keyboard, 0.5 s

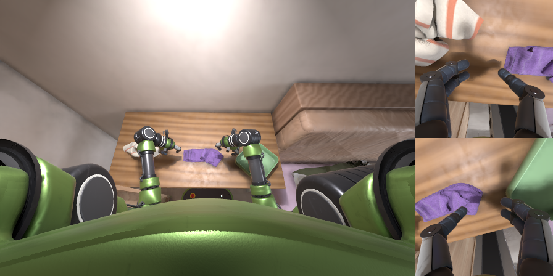R 110 792 273, 0 100 0, 96 0 -26, 60, tips 0 -39 146, 12 38 147, -12 38 147. L -215 832 282, 0 100 0, 100 0 0, 51, tips 0 35 146, 12 -34 146, -12 -33 146. Base. Head 0 66. Camera 1696, 0 91 41, 100 0 0

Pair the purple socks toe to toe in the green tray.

R> a53 f8 w5 e3 x14 thumb 0 11 -1 index 0 -9 -1 middle 0 -9 -1
